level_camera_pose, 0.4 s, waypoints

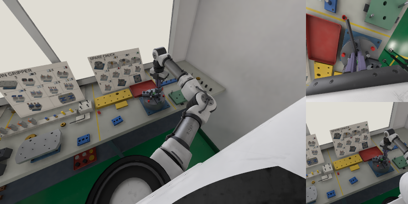R 38 477 583, 0 100 0, 83 0 -56, 7. Base. Head -26 49. Camera 1475, 0 75 66, 100 0 0
R509619396500600500583500444007 B500500500 E500500

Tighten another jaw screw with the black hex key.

R509619395500600500515500401000
